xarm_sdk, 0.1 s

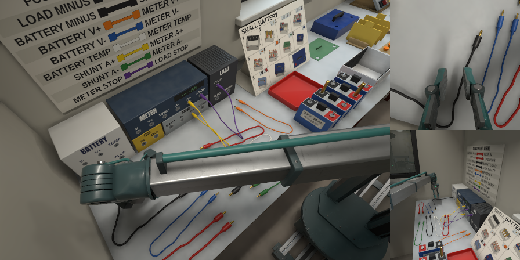R 777 -518 108, -34 -11 -93, -35 94 1, 25. Base. Camera 789 -235 700, -33 -51 -80, -79 61 -6
arm.set_servo_cartesian([776.9, -518.4, 108.4, 179.3, -21.0, -159.5])
arm.set_gripper_position(222)
base.move(0.0, 0.0, 0.0)

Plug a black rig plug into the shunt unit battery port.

arm.set_servo_cartesian([749.1, -475.9, 107.3, 178.9, -21.6, -178.8])
